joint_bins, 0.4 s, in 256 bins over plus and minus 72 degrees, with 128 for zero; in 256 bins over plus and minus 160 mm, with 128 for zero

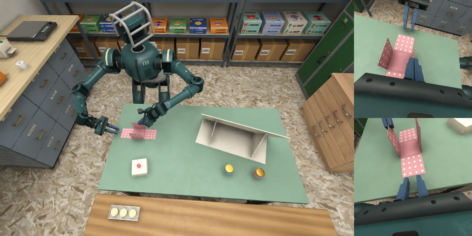R joints 74 36 -65 74 -64 74 -60, 560 -94 885, -1 77 -64, 100 1 0, 20. L joints 97 40 -90 86 -52 63 -51, 523 68 940, 1 -71 -71, -100 0 -1, 0. Torso joints 254. Base. Camera 1032 356 1805, -54 -6 -84, -6 100 -3

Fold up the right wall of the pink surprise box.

127 128 128 128 127 127 128 46 123 133 133 130 133 125 122 0 128 128 128 128
